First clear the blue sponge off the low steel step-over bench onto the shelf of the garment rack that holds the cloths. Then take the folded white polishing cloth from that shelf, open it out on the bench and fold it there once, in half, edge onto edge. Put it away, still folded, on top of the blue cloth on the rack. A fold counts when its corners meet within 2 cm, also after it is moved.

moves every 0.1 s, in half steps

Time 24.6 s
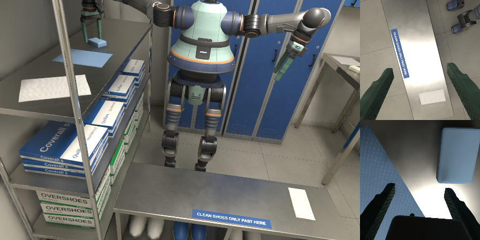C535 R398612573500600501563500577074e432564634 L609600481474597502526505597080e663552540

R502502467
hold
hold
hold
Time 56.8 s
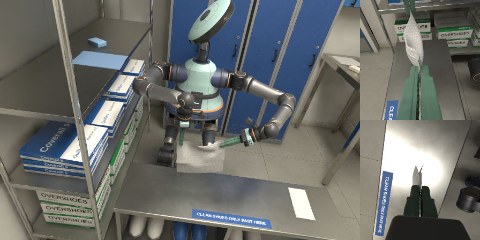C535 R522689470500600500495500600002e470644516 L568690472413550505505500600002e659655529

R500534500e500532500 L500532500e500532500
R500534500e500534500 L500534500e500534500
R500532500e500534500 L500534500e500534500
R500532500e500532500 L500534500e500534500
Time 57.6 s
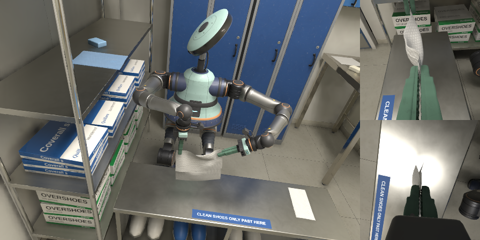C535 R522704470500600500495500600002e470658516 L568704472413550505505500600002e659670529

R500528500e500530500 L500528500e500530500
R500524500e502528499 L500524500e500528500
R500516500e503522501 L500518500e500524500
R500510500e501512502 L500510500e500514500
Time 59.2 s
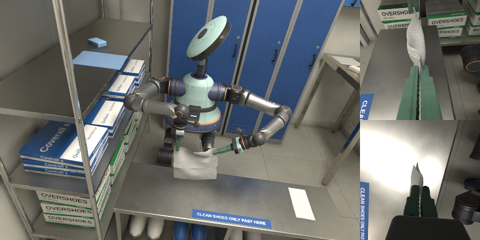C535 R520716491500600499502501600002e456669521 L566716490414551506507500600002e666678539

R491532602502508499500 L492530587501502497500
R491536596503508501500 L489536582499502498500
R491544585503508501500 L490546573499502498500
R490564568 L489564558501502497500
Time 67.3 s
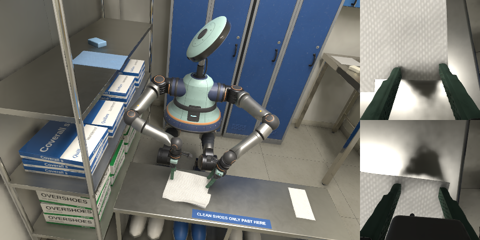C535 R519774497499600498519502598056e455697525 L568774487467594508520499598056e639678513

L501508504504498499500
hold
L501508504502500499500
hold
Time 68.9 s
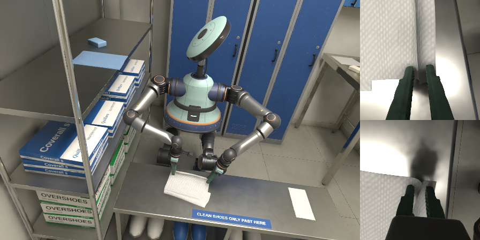C535 R519774501500600499519501598014e454697525 L569774491466594506519501598013e642677514

R500510515502500499493 L504510511502500499493
R500508517502500499493 L504508516504500499494
R500506515 L504508516
R499504513 L505506513
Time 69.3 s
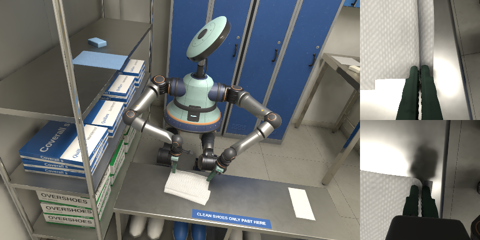C535 R520774503500600499519501598004e453698526 L569774493466594506519501598003e643677515

R498502507 L505504507
R499502503501500502495 L503502503
hold
R498500501 L501500502
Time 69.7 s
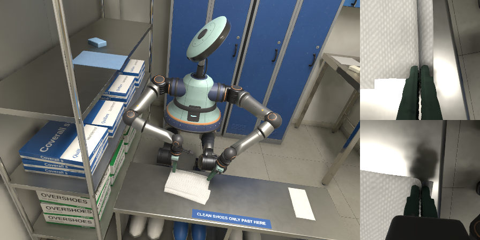C535 R520774504500600499519501598002e454698526 L569774494466594507519500598003e643676515

hold
hold
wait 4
R499496498 L500496500500498500500
R500486494500498500500 L500486500500496500500
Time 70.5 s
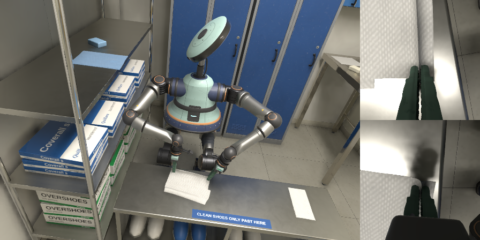C535 R520773504499600499519501598002e453697526 L569773494466594507518500598003e643676515

R499468486500492500500 L501468497500494500500
R497450477500490500500 L500450494500490500500
R495438472500490500500 L497438493498488501500
R496432467498488501500 L497430486496490500500
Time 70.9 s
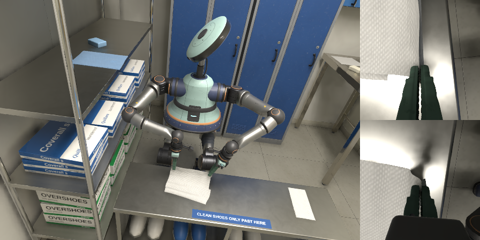C535 R519761499500600499512501599002e453692524 L569761493466594503511501599003e646671517

R493424460492492501500 L493424472492494501500
R490418452487496501500 L489418461488496503500
R486416449486498501500 L487414456486498501500e498458507
R486412448484500502500 L486412449485500500500e493456505
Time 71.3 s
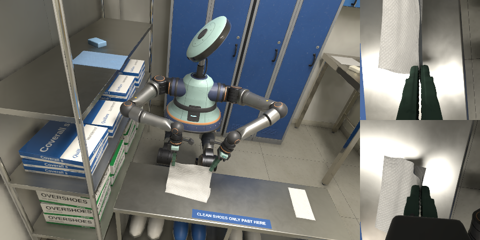C535 R517743488499599490508510599002e452682523 L567743484465594493508511599003e647662519

R486414448484500502500 L486412448483500500500e493462505
R486414448484500502500 L486412449484500502500e493466505
R487414445482500503500 L487412445484500502500e491468504
R487418441482500503500 L486418443482500503500e486470501
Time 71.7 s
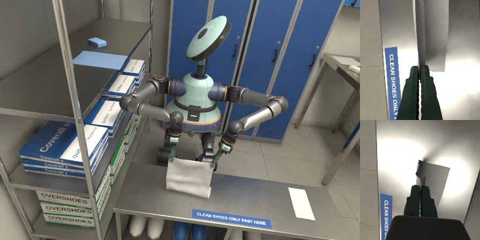C535 R514724477498597477508523597002e451673523 L564724472464591481508523597003e646654520

R486424432479500502500 L484424433479500502500e481476497
R482430423475500501500 L482428423477500501500e477482492
R482436417473500502500 L483436419475500501500e475484491
R483436414473500502500 L484438416474500504500e474486489
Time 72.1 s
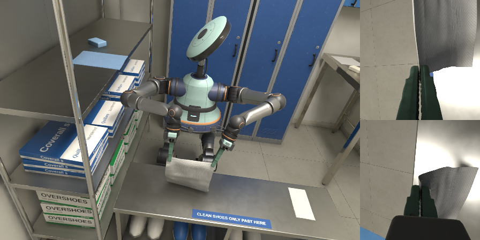C535 R510708460497592460508540591002e453666523 L560708455463586465508540591003e641650519

R483438414473500502500 L483438414474500504500
R482442412474500504500 L483442414473500502500
R484458410474500504500 L484456412473500502500
R485470407471500503500 L487470406471500503500
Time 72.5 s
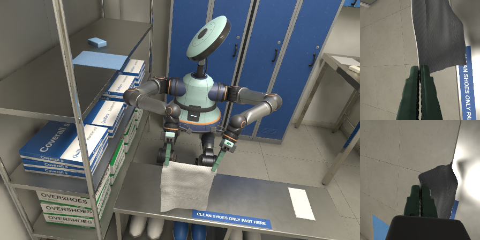C535 R506697440494582443507557582002e457662522 L557697436461577449507558581003e634649515

R487490408470500501500 L487490408473500502500
R492504415473500502500 L492504415475500501500
R496510441481500501500 L495508439482498503500
R498508468489500500500 L498506467488498503500
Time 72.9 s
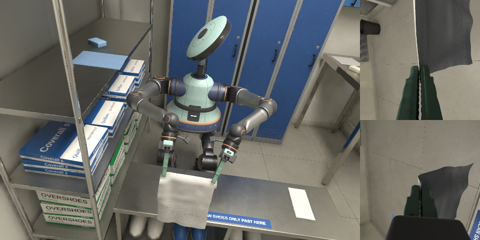C535 R505697425494571430506570571002e461665519 L555697420460567438506570571003e628653511

R499504487 L499502487
R500502496
hold
hold
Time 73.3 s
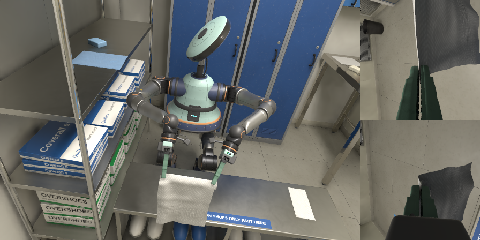C535 R505697424494571430506571570002e461665519 L555697419460566437506571570003e627654510

hold
hold
R501500502
hold
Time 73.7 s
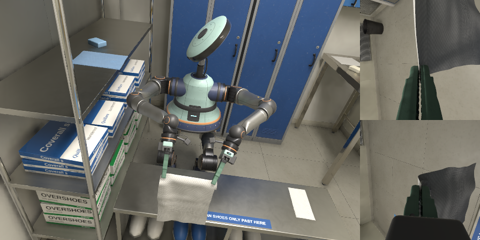C535 R505697424494571430506571571002e461666519 L555697419460566437506571570003e627654510

hold
hold
hold
hold
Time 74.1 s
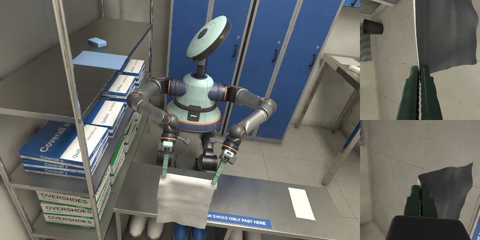C535 R505697424494571430506571571002e461665519 L555697419460566437506571570003e627654510

hold
hold
hold
hold
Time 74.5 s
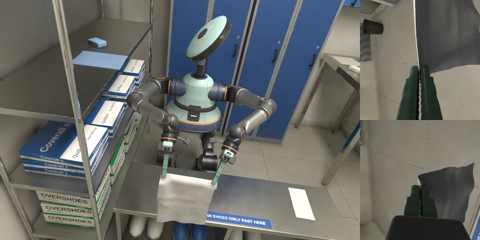C535 R505697424494571430506571571002e461665519 L555697419460566437506571570003e627654510

hold
R501508502 L500508500
R501520502503500501500 L501518502502500499500
R500542504504500500500 L500542504504500499500e497508497
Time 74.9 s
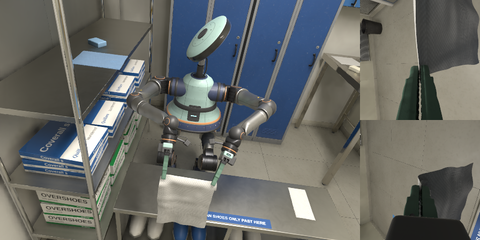C535 R505700424493572431506570571002e461666519 L555700420461567437506570571003e627655510

R502562510506500500500 L501562508506500500500e499514496
R501572523510500498500 L500570522511500500500
R502570538514500499500 L504570537514500499500
R504564552518500497500 L505566552516502498500
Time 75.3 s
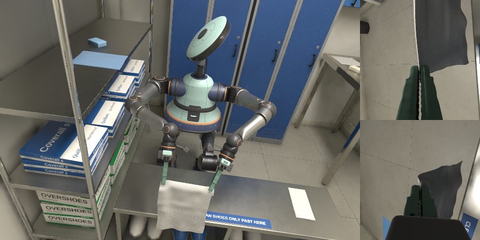C535 R505716430494577437507563577002e459672519 L555715426461573444507563577003e628658510

R508562564521500498500 L507562562519500499500
R506558569521500498500 L505558567521500498500
R506558569521500498500 L506558569523500497500
R506560569523500497500 L506560569523500497500
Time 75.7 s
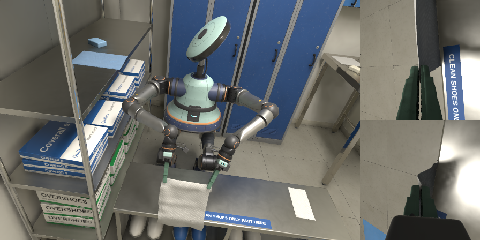C535 R507729445495586450508551586002e455676521 L557728441462581456507550586003e632660511

R506560569523500499500 L506560569523500497500
R506560569525500499500 L506560569525500497500e510508503
R508558568525500497500 L507560566525500499500e507508502
R508560568525500497500 L507560566525500499500e506518500
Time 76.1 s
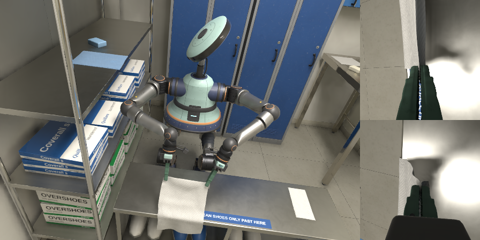C535 R508742460497594466508534594002e452681523 L558742455463588471508534594003e635662512

R505560567525500499500e493518505 L507560566525500497500e506524498
R506556564525500497500 L504556565523500497500e506520500
R507552562523500497500 L505554562521500498500e504520499
R505554562523500497500 L505556562523502497500e501526497
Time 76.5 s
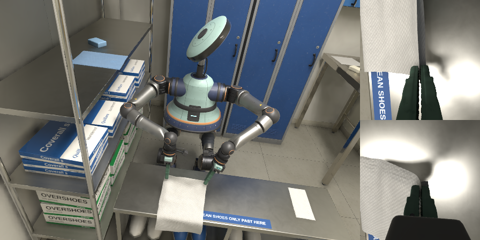C535 R509754474498599483509517598002e451685524 L559754470465593487508517598003e636667511

R505554562521500498500 L505556562523502497500e499526496
R505552561521500498500 L506552558521500498500
R506548558519500499500 L505548556519500499500
R505542552514500499500 L506544554514500499500
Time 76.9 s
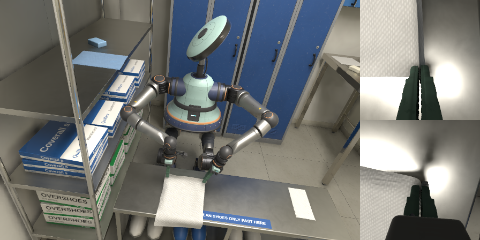C535 R510766487499600498509502600002e451691525 L561766483466594501509502600003e636673511

R505534545508500499500 L505534545506500500500
R504530542 L503530540503500501500
R503524535 L502526533
R502520527 L502522527
